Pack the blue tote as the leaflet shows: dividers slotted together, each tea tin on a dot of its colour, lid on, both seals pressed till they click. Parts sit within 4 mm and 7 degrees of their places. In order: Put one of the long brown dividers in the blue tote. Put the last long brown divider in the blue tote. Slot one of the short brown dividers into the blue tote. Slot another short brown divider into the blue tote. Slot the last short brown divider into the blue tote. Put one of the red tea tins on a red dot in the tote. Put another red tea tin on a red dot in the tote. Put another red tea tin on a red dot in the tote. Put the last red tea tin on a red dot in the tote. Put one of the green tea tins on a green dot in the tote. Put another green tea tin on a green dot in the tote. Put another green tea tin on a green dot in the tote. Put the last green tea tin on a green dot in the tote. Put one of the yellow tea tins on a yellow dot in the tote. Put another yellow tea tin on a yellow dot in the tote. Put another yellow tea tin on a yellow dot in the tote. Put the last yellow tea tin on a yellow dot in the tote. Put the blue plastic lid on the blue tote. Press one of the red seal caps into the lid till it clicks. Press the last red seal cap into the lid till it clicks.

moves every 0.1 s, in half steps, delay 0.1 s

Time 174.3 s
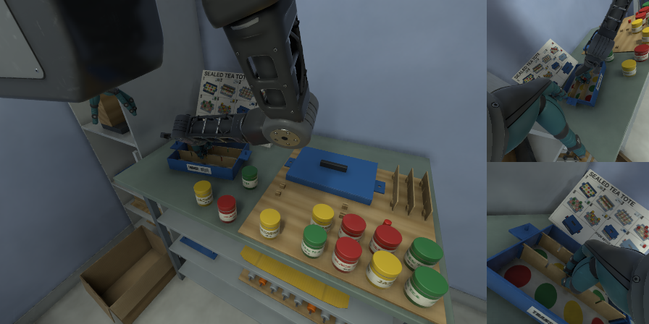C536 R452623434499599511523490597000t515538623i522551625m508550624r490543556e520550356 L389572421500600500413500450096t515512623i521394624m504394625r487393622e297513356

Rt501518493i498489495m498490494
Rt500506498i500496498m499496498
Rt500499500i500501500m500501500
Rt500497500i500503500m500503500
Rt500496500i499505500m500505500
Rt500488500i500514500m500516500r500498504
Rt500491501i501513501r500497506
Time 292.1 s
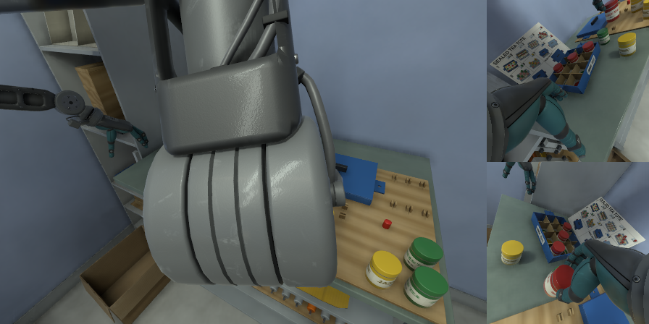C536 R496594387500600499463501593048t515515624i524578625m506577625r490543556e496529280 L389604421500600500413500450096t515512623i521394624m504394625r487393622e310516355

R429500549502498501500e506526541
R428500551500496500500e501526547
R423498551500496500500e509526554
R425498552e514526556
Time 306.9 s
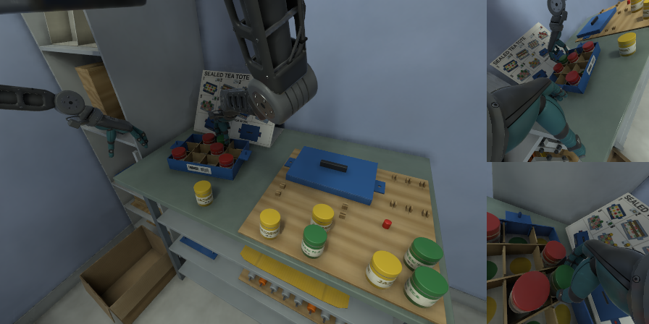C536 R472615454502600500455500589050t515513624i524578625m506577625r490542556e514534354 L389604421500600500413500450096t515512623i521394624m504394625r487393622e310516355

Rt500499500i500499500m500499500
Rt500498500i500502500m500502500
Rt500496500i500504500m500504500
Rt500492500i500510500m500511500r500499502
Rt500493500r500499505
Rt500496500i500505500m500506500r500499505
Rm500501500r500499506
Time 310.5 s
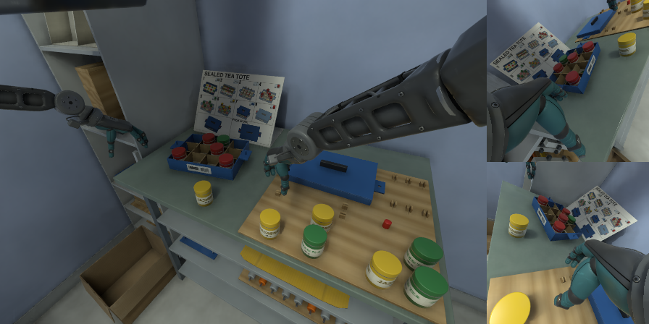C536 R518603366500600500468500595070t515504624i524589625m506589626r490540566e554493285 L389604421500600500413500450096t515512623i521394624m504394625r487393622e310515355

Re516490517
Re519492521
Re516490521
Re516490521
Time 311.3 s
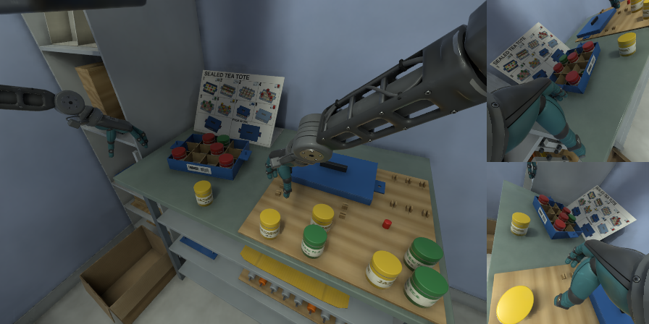C536 R518603366501600500468500595070t515504624i524589625m506589625r490540566e561489293 L389604421500600500413500450096t515512623i521394624m504394625r487393622e310516355

Re514490525
Re513490524
Re513492524
Re511490523
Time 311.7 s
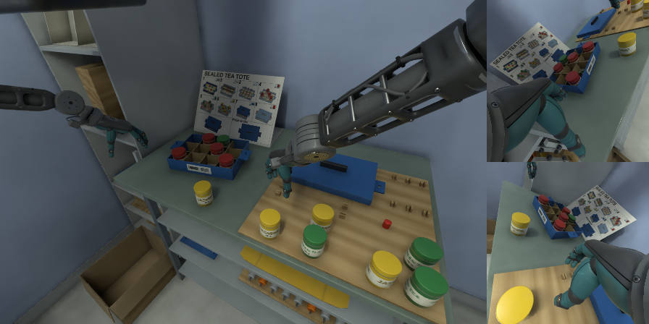C536 R518603367501600500468500595070t515504624i524589625m506589626r490540566e563487297 L389604421500600500413500450096t515512623i521394624m504394625r487393622e310516355

Re512492521
Re510492521
Re510492521
R504498491500502500500
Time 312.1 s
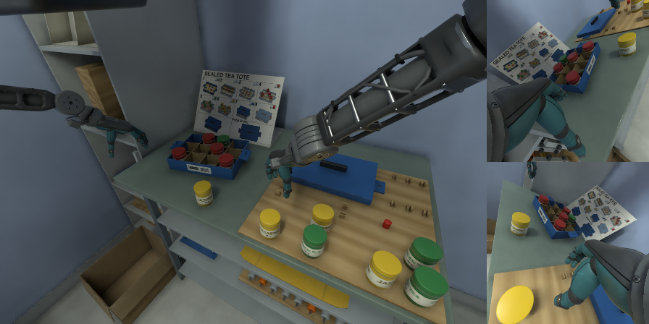C536 R518603367501600500468500595070t515504624i524589625m506589626r490540566e566485303 L389604421500600500413500450096t515512623i521394624m504394625r487393622e310515355

R523502458e508472502
R540502424500504500500
R549502410500504500500
R544502410499504502500t500499500i500501500m500501500
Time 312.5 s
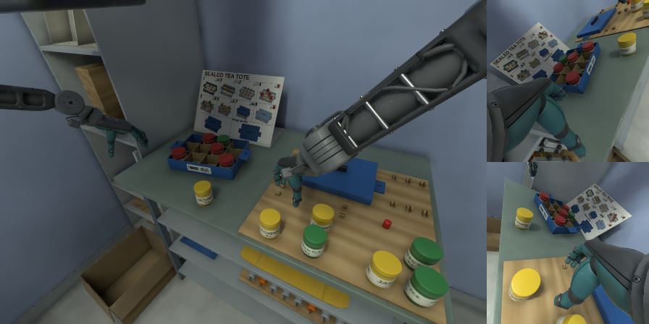C536 R525604353501600500471500596070t515504624i524589625m506589625r490540566e568477303 L389604421500600500413500450096t515512623i521394624m504394625r487393622e310515355

R542500416499504502500
R542502420500504500500
R534506432500504500500
R526512448
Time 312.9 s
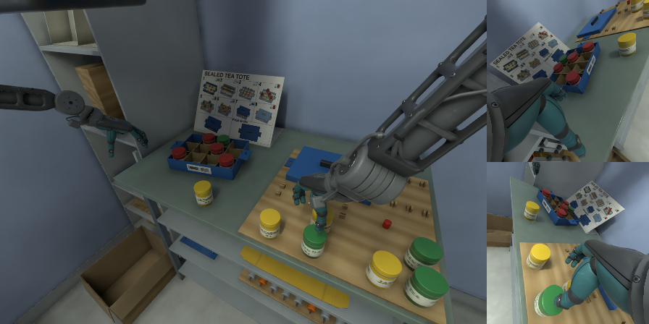C536 R534604336500600500474500596072t515504624i524590625m507590625r490540566e569471304 L389604421500600500413500450096t515512623i521394624m504394625r487393622e310515355

R514520471
R505522489
R501514498
hold
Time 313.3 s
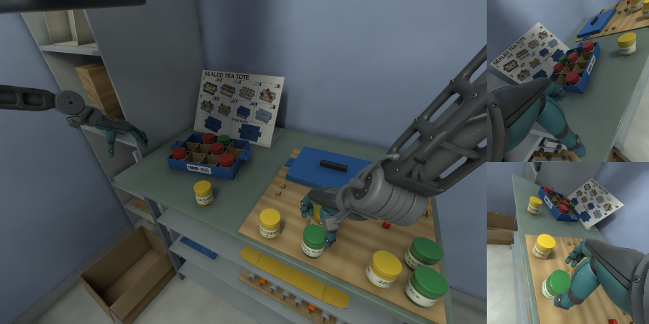C536 R536608333500600500474500597072t515504624i524590625m507590625r490540566e568474302 L389604421500600500413500450096t515512623i521394624m504394625r487393622e310515355

hold
R499500502
hold
hold
R500508500
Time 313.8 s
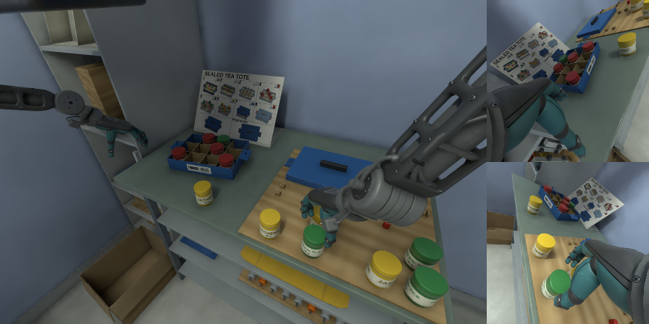C536 R536608333500600500474500597072t515504624i524590625m507590625r490540566e568474302 L389604421500600500413500450096t515512623i521394624m504394625r487393622e310515355

R500516500t500501500i500499500m500499500
R500522500
R500524500t500502500i500498500
R500522500t500505500i500497500m500498499
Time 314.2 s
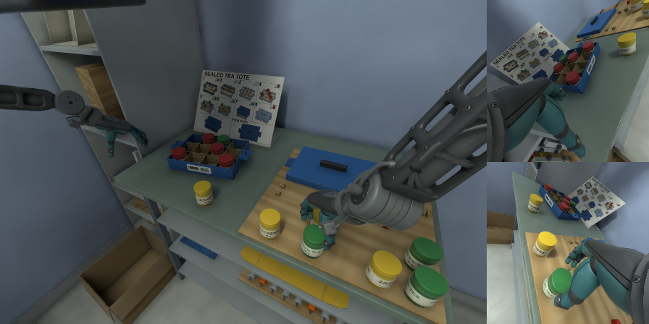C536 R536611333500600500474500597070t515504624i524589625m507589625r490540566e567478300 L389604421500600500413500450096t515512623i521394624m504394625r487393622e310515355

R500516500t500501500i500499500m500498500
R500510500m500499500
Rt500499500
hold
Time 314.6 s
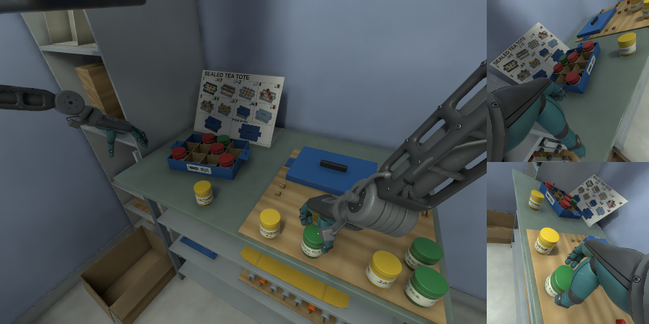C536 R536614333500600500474500597067t515506624i524588625m506588625r490540566e566480299 L389604421500600500413500450096t515512623i521394624m504394625r487393622e310515355

Rt500502500i500498500m500499500
Rt500506500i500494500m500495500
hold
Rt500505500i500494500m500495500
Rt500504500i500495500m500495500
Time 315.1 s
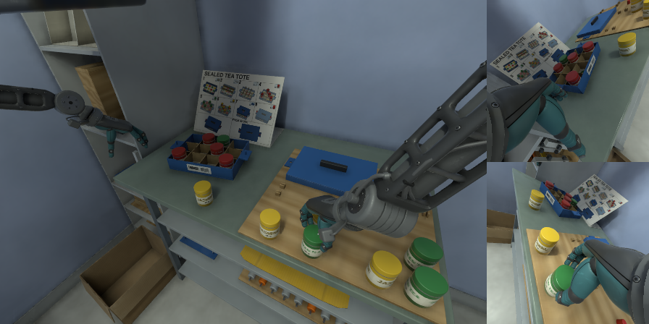C536 R536614333500600500474500597056t515511624i524582625m506583625r490540566e566480299 L389604421500600500413500450096t515512623i521394624m504394625r487393622e310515355

Rt500504500i500495500m500495500
Rt500504500i500495500m500495500
Rt500499500i499500500m500495500
Rm500495500
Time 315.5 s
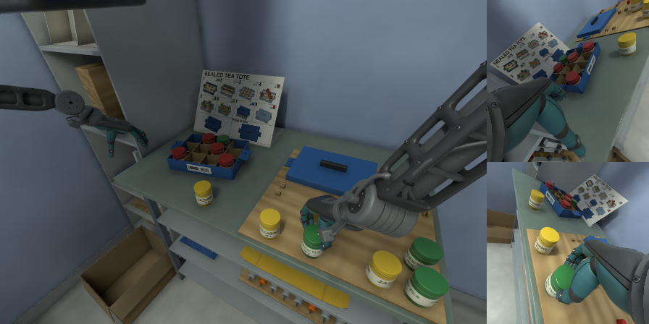C536 R536614333500600500474500597050t515513624i524578625m506578625r490540566e566480299 L389604421500600500413500450096t515512623i521394624m504394625r487393622e310515355

Rt500504500i499498500m500499500
Rt500512499i500495500m500498499r500500498
Rt501518498i500492499m500496498r500500497
Rt501516498m500494498
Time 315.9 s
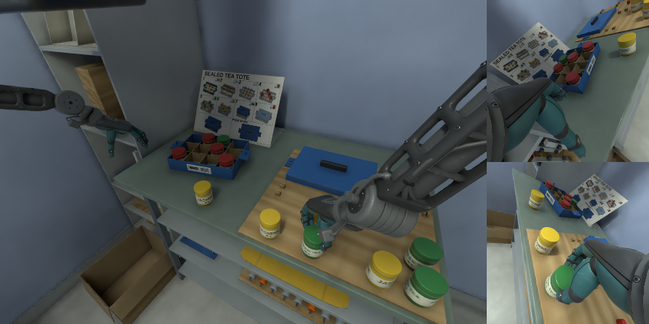C536 R536614333500600500474500597048t515514624i524578626m506577625r490540564e566480299 L389604421500600500413500450096t515512623i521394624m504394625r487393622e310515355

Rt501515498i499491499m500492498r500500497
R500492500r500500497
R500478500
R501458498r500500497
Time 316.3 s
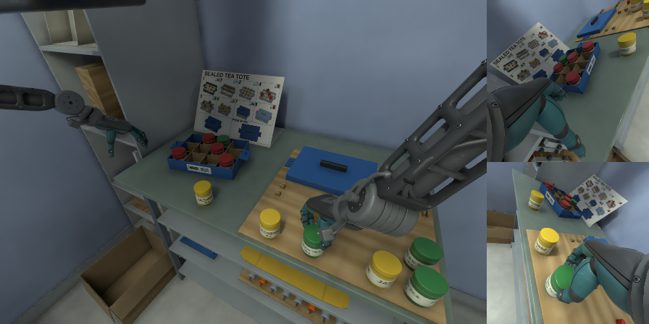C536 R536612333500600500474500597048t515515624i524577626m507577625r490540560e566478300 L389604421500600500413500450096t515512623i521394624m504394625r487393622e310515355

R501444498
R499430502
R496418504r500501498
R482434522
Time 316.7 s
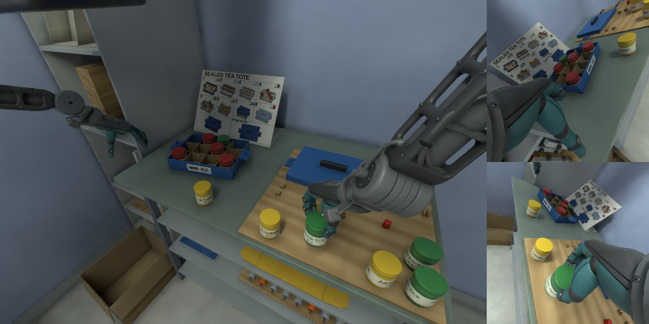C536 R535598333501600500474500597048t515514624i524577626m506577625r490540558e570464307 L389604421500600500413500450096t515512623i521394624m504394625r487393622e310515355

R461466548500498500500
R443490565t502516498r500501499
R437498569499496502500
R438498570
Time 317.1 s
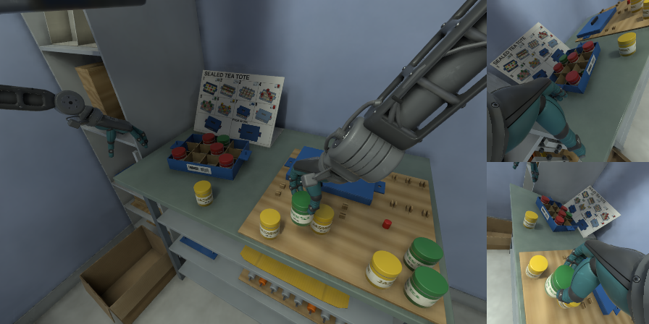C536 R525593345501600499472501596048t515514624i524577626m506577625r490542556e571465308 L389604421500600500413500450096t515512623i521394624m504394625r487393622e310515355

R440498571502496501500r500501499
R440498571502496501500
R439500568500496500500
R439500568500496500500
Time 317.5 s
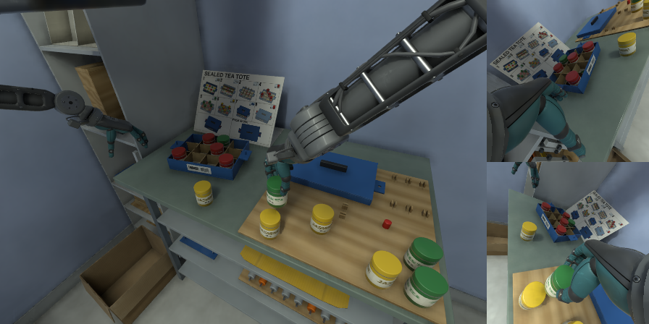C536 R512593360500600499470501595048t516514624i524577626m506577625r490543556e568476303 L389604421500600500413500450096t515512623i521394624m504394625r487393622e310515355

R441500569500496500500
R441500569500496500500
R439500568500496500500
R439500568501496498500
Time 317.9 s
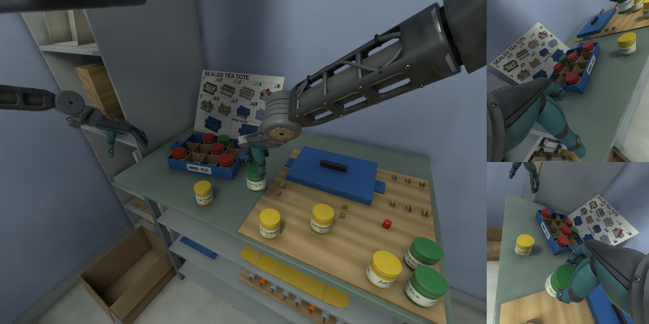C536 R499593375500600499467501595048t516514624i524577626m506577625r490543555e563492304 L389604421500600500413500450096t515512623i521394624m504394625r487393622e310515355

R441500569501496498500
R441498569500496500500
R441498569
R439500568500496500500e466564550
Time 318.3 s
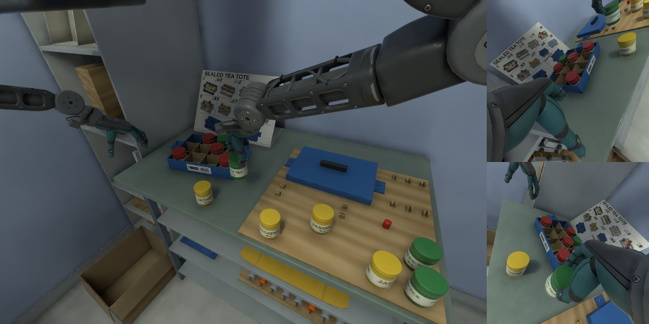C536 R486593389501600499465501594048t516514624i524577626m506577625r490543555e557508311 L389604421500600500413500450096t515512623i521394624m504394625r487393622e310515355

R439498568
R441498569502496501500
R441498569
R441498569500496500500
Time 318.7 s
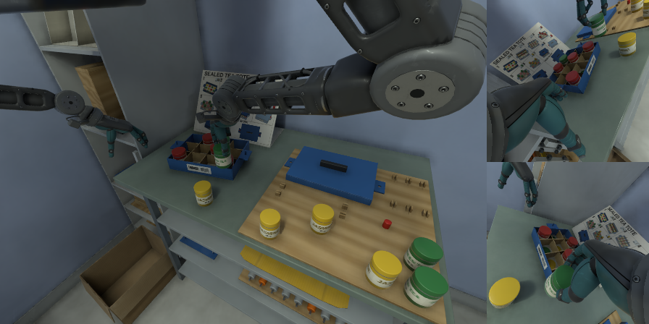C536 R473593404500600500462500593048t516514624i524577626m506577625r490543555e548520323 L389604421500600500413500450096t515512623i521394624m504394625r487393622e310516355

R441498569
R441498569500496500500
R443500570e451528567
R443500570502498501500
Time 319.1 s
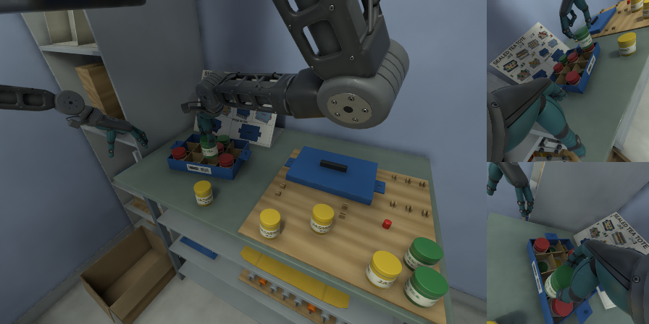C536 R461593419500600499460501592047t516514624i524577626m506577625r490543555e537528337 L389604421500600500413500450096t515512623i521394624m504394625r487393622e310515355

R441500569502496501500
R439500568500496500500
R440498571500496500500
R441498569
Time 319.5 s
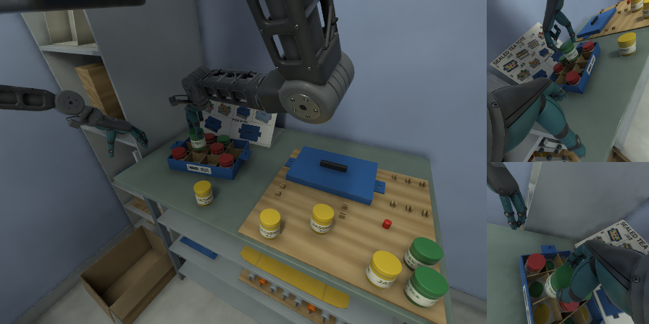C536 R448594434500600499457501590047t516515624i524577626m506577625r490543555e524532351 L389604421500600500413500450096t515512623i521394624m504394625r487393622e310515355

R440498566500496500500
R447504558t500516498m500494499
R458512548502498501500
R475522528
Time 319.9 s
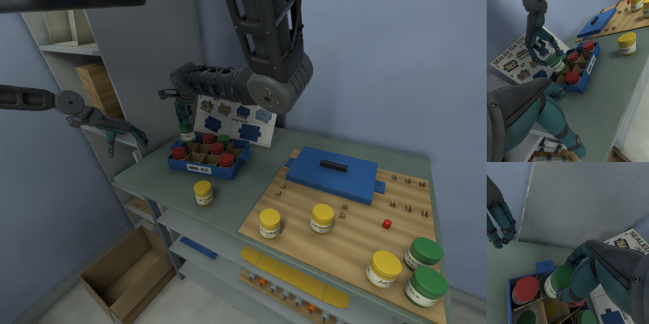C536 R437595447500600499456501590048t515515624i524577626m507577625r490543555e512532362 L389604421500600500413500450096t515512623i521394624m504394625r487393622e310515355

R488526510
R499520502
R500510500
hold
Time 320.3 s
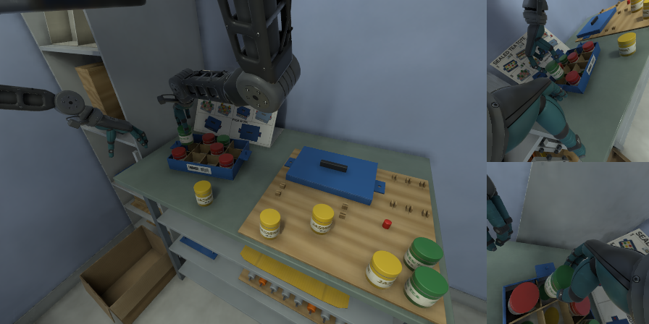C536 R435599448500600500455500590047t515515624i524577626m507577625r490543555e509532363 L389604421500600500413500450096t515512623i521394624m504394625r487393622e310515355

hold
R502500501
R502508501
R502514501
R500518500
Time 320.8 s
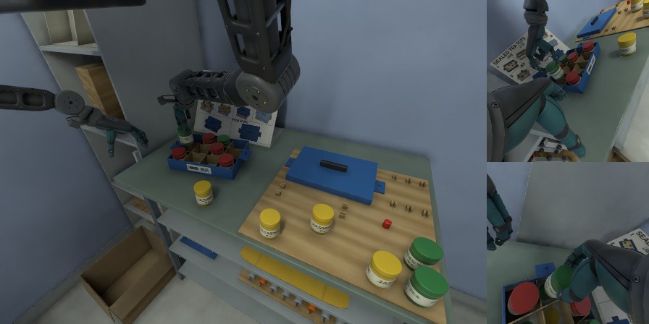C536 R435600448500600500456500590047t515515624i524577626m507577625r490543555e508532363 L389604421500600500413500450096t515512623i521394624m504394625r487393622e310515355

R500518500
R500524500e496500504
R500530500
R500530500
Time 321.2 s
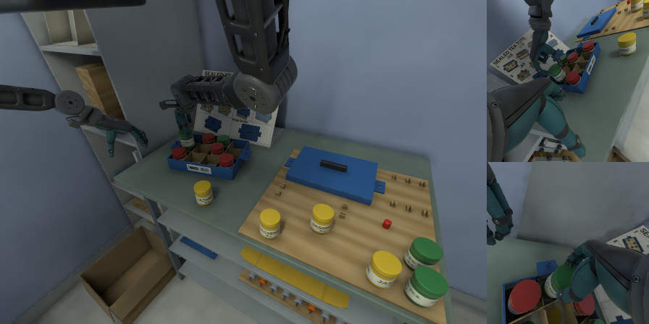C536 R435605448500600500455500590047t515515624i524577626m507577625r490543555e507532363 L389604421500600500413500450096t515512623i521394624m504394625r487393622e310516355

R498530499
R500528500
R502526501
R500522500t502515498
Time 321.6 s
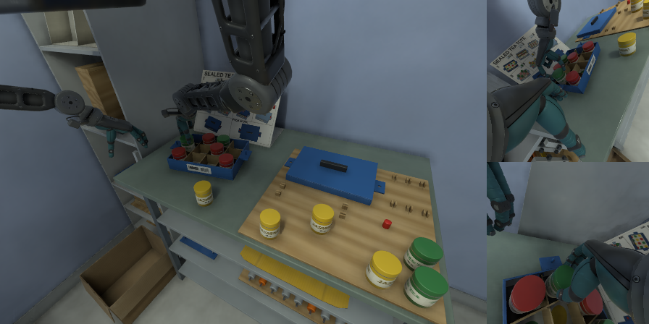C536 R436611448500600500456500590047t515515624i524577626m507577625r490543555e504533363 L389604421500600500413500450096t515512623i521394624m504394625r487393622e310516355

R498518499
R500512500
R502510501
hold
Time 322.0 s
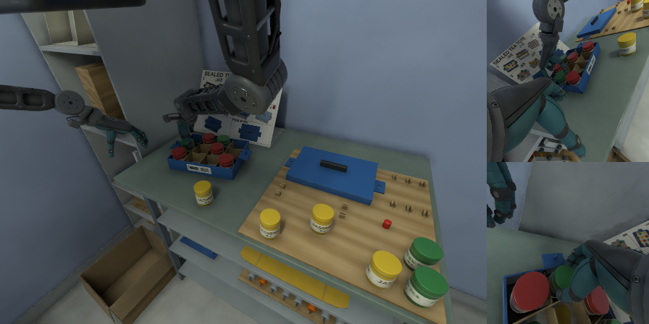C536 R435615448500600500455500590048t516515625i524577626m507577625r490543555e502533364 L389604421500600500413500450096t515512623i521394624m504394625r487393622e310516355

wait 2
Rt501512499i499493499m500495499
Rt500504500i500498500m500498500
Rt500499500i500501500m500501500
Rt500497500i500503500m500503500
Rt500495500i500505500m500505500
Rt500491500i500510500m500511500r500498505
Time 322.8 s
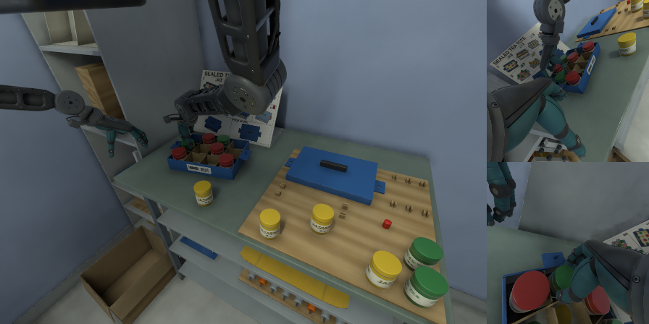C536 R436615449500600500455500590052t516512625i524579626m507579625r490543555e502533363 L389604421500600500413500450096t515512623i521394624m504394625r487393622e310516355

Rt500494500i500508500m500508500r500497506
Rt500497500i500504500r500498508
Rr500499506
Rr500500504
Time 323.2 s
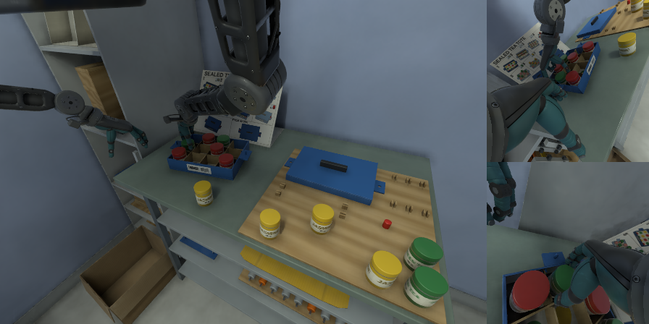C536 R436615448500600500455500590067t515506625i524588626m507588626r490540563e502533363 L389604421500600500413500450096t515512623i521394624m504394625r487393622e310516355

hold
hold
R500486500r500500501
R500470500
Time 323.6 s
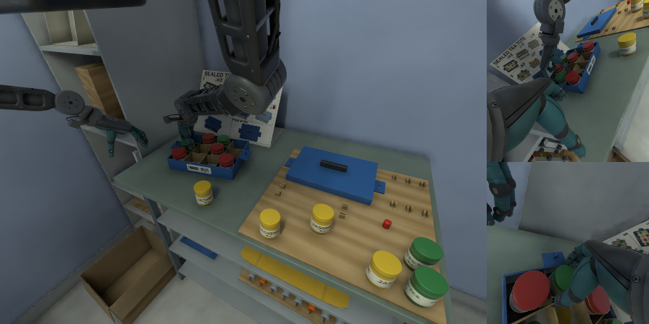C536 R435614448500600500455500590067t515506625i524587626m507588626r490540566e503533363 L389604421500600500413500450096t515512623i521394624m504394625r487393622e310516355

R503454499
R508446493
R532458476
R559478453498502499500i500501500m500499500e571500460
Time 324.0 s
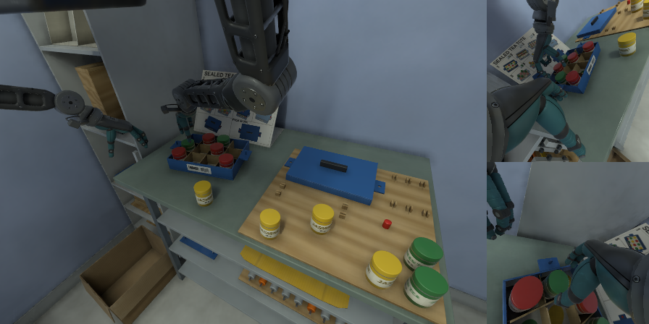C536 R438604446500600500455500590067t515506625i524587626m507588626r490540566e510533361 L389604422500600500413500450096t515512623i521394624m504394625r487393622e310515355

R578494438t500505500i500498500m500497500r500500498
R580498437500502500500t500502500i500500499m500499500r500500499
R580500437500504500500t500499500m500501500r500500501
R579500436i500502500r500500501
